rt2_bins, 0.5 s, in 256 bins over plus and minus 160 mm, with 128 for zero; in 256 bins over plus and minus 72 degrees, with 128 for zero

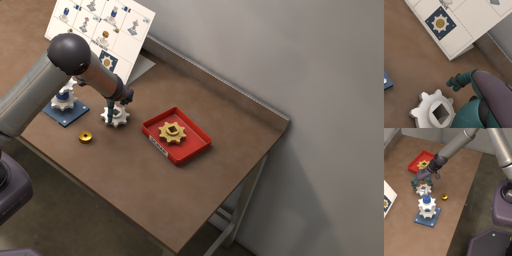R 587 -27 55, 0 0 -100, 94 35 0, 96, tips 15 -10 124, 24 103 125, 6 103 125, -10 40 66, -21 39 59. Camera -409 -765 1320, 63 28 -73, 54 -83 15

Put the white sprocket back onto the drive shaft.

0 130 126 113 128 128 128 4 128 130 128 128 127 128 128 127 128 128 128 128 128 128 128
